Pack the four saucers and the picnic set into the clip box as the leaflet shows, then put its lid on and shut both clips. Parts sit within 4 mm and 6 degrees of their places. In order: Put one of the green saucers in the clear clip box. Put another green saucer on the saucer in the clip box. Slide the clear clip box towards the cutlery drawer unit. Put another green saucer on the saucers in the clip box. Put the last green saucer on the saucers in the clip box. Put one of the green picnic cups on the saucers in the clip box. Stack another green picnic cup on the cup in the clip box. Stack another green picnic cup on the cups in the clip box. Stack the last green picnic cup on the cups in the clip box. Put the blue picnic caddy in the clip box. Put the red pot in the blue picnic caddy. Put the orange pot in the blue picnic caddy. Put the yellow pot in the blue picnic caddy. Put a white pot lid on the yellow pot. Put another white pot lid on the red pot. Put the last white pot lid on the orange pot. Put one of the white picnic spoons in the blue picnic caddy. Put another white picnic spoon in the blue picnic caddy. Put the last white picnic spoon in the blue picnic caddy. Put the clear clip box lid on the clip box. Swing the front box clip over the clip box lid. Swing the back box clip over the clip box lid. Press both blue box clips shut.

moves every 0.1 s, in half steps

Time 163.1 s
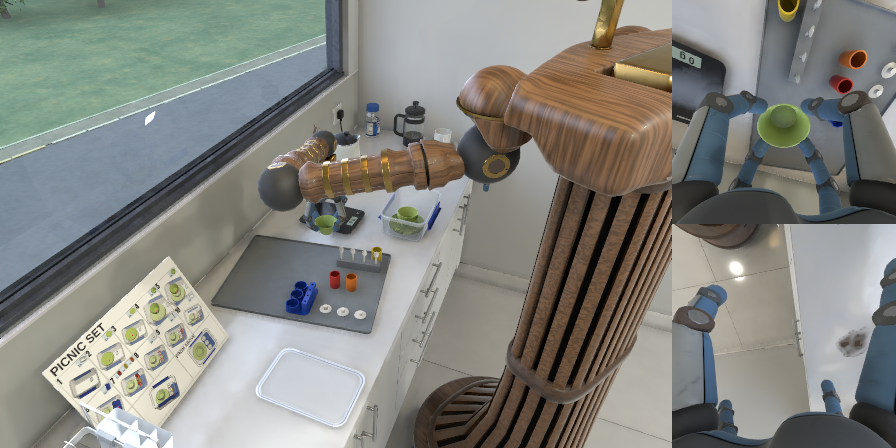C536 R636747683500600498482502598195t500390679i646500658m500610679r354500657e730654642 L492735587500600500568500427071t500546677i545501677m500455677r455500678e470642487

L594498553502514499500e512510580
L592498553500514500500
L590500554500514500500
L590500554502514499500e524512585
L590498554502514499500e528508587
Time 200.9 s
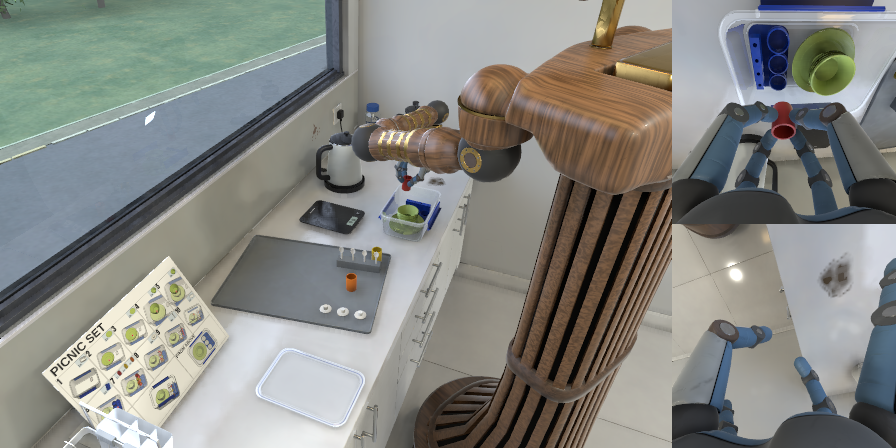C536 R646735717499600498493502600053t500463679i646500658m500536679r354500657e723645649 L565736656471596505532514406030t500524679i526500679m501475678r476500678e523656569

L499498498502502499500
hold
hold
L499500496
L497510497502500496500
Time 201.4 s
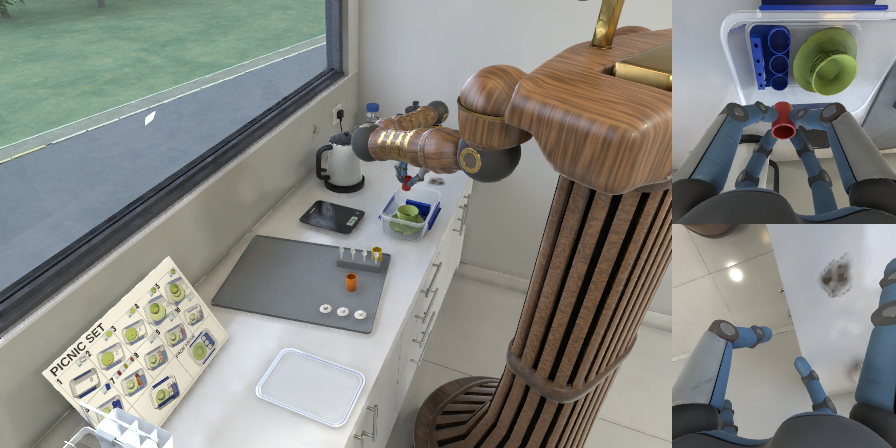C536 R646735717499600498493502600053t500463679i646500658m500536679r354500657e723645649 L565736656472596505532514406030t500524679i526500679m501475678r476500678e523656569

L496526498501500492500
L497548500498500491500
L499566498
L500568497500500497500e520530498
L500560494e517524498
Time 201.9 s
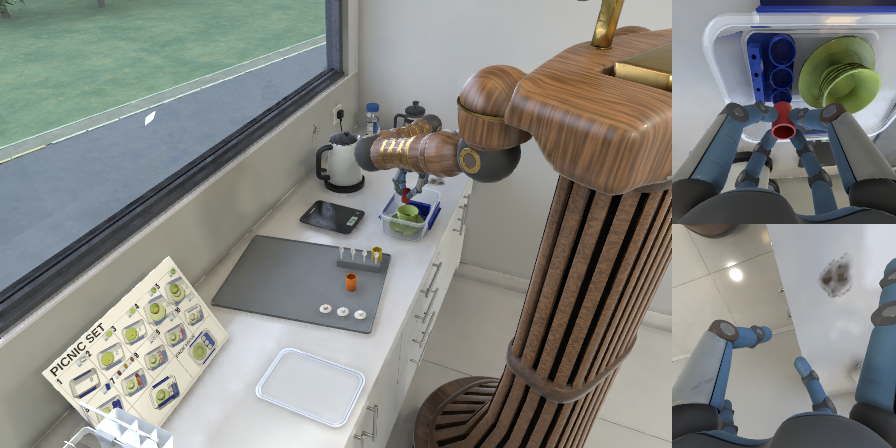C536 R646735717499600498493502600053t500463679i646500658m500536679r354500657e723645649 L565752656477597504533511406030t500524679i526500679m501475678r476500678e525663567

L499540496503500500500m498513494
L500524494
L499510496
L500502497
hold
hold
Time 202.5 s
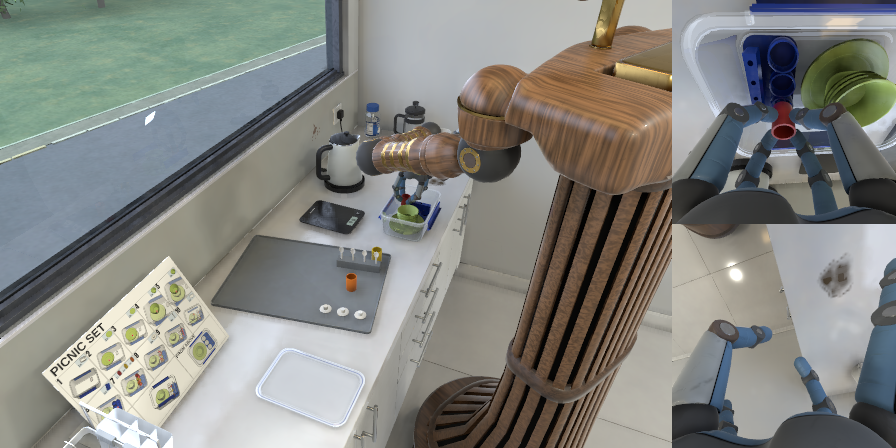C536 R646735717499600498493502600053t500463679i646500658m500536679r354500657e723645649 L565757656477597505533512406030t500524679i526500679m500475678r476500678e526666566

L500498497
hold
hold
Lt501489494m499512494r513501493
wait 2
L499496496
hold
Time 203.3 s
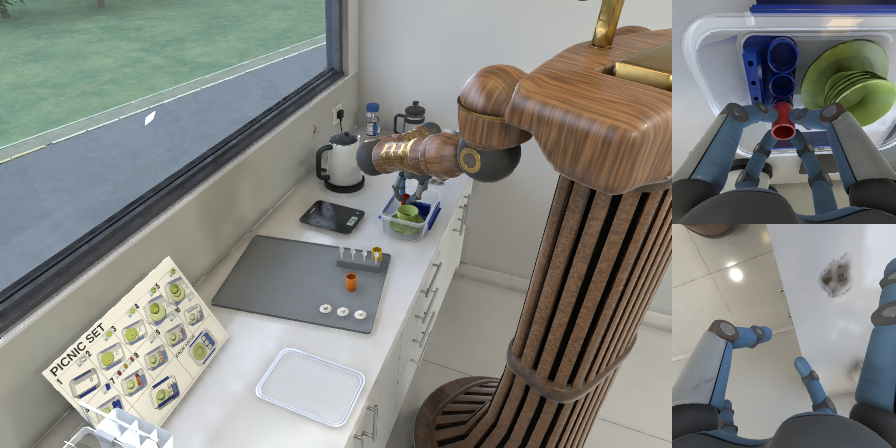C536 R646735717499600498493502600053t500463679i646500658m500536679r354500657e723645649 L565757656477597505533512406030t500524678i526500679m500475678r476500678e526666566

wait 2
L500500497
L500502497501500502500
L500502497
L502502496503502503500
L502504496
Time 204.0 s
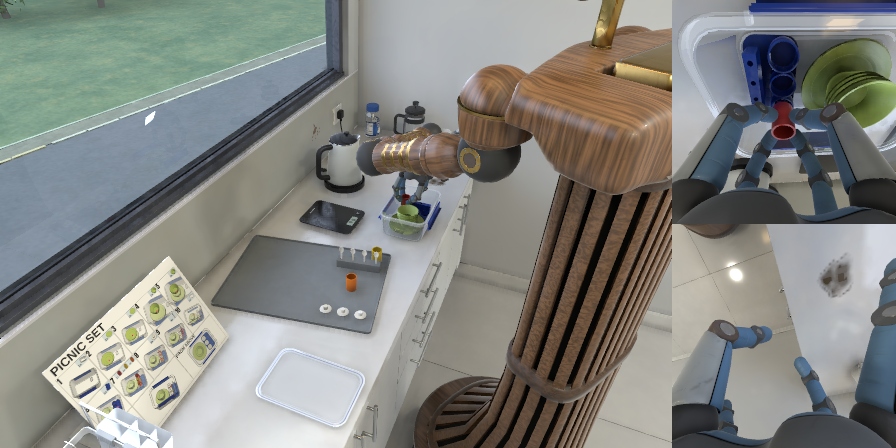C536 R646735717499600498493502600053t500463679i646500658m500536679r354500657e723645649 L565758656476597506532514406030t500524678i526500679m500475678r476500678e526667566

L499508496500500503500t501490495i484501492r513500494
L497508497
L500508497
L502508496
L502508496
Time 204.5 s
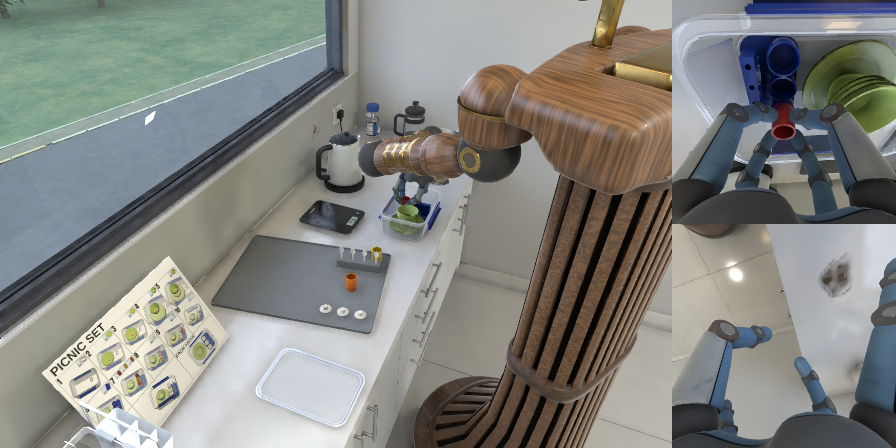C536 R646735717499600498493502600053t500463679i646500658m500536679r354500657e723645649 L565760656475597506532514406030t500524678i526500679m500475678r476500678e528668566

L499508496
L497508497
L497506497
L500504497
hold
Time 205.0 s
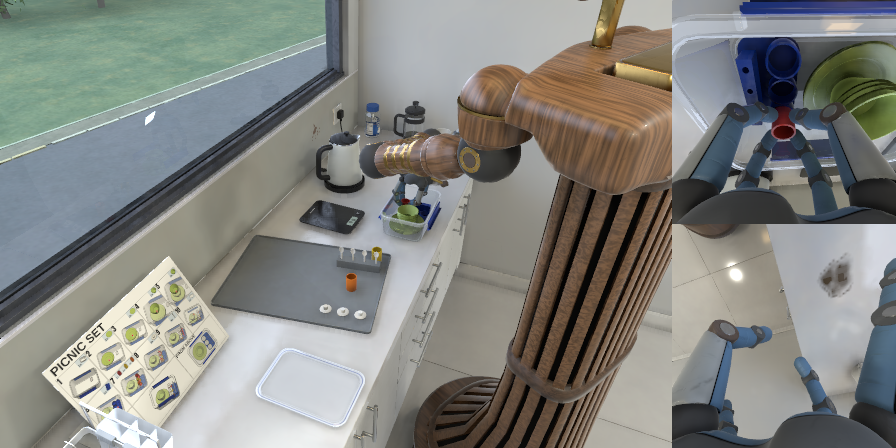C536 R646735717499600498493502600053t500463679i646500658m500536679r354500657e723645649 L565763656475597506532514406030t500524678i526500679m500475678r476500678e529669566

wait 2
Lt500495497i492501496m500506497r507500497
Lt500499500i499500500m500501500r501500500
Lt500501500i501500500m500499500r499500500
Lt500501500i501500500m500499500r498500500
Lt500502499i502500499m500498499r498500499
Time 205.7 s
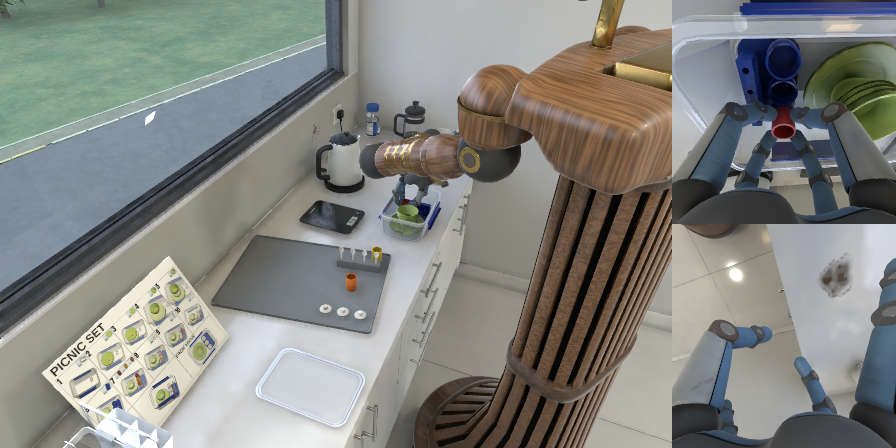C536 R646735717499600498493502600053t500463679i646500658m500536679r354500657e723645649 L565763656475597506532514406033t500526679i528500679m500473679r474500679e529669566

hold
hold
Lt500501500r499500500
L502488496
L506472495
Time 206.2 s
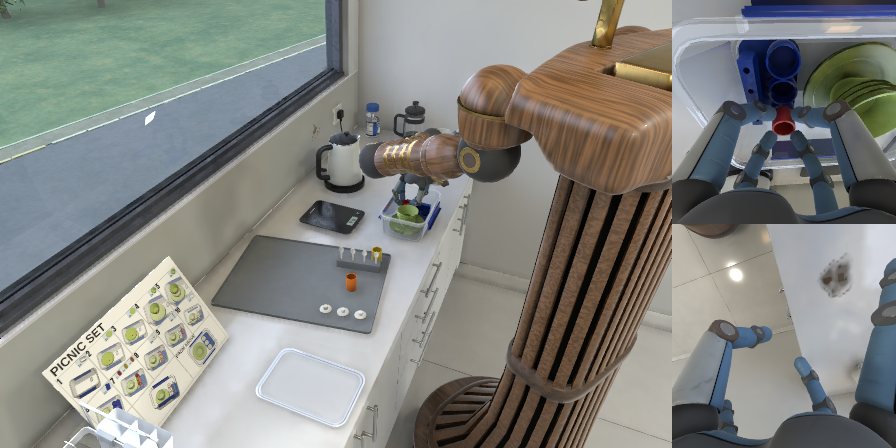C536 R646735717499600498493502600053t500463679i646500658m500536679r354500657e723645649 L566761656475597506532514406037t500528678i529500678m500472678r472500678e528669566

L510454494m500500501e495476510
L513444494t500501501r499500501
L509432492i500500501m500500501
L500416484500500497500
L483422462500502494500e450474480
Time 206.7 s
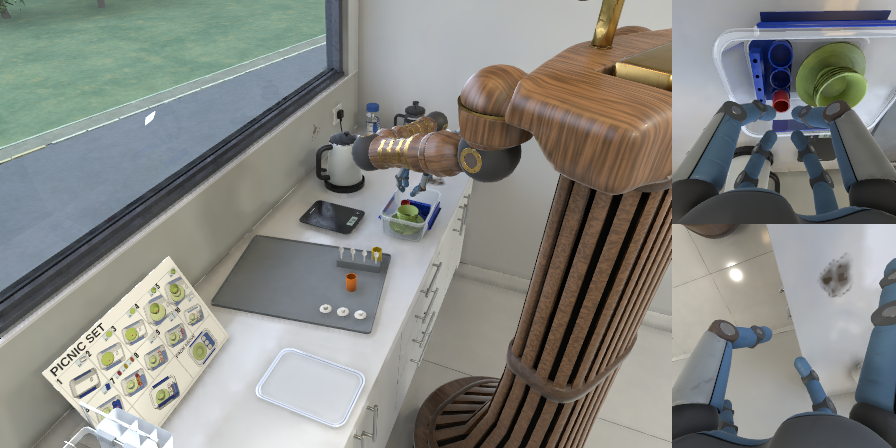C536 R646735717499600498493502600053t500463679i646500658m500536679r354500657e723645649 L567743654476597507531515406038t500529679i529500679m500471679r471500679e523662566

L459454429501506492500e424490450
L448486407499508487500e411510423
L443502401498510486500
L443508401499510487500m500499500
L443510399499508487500e427520396
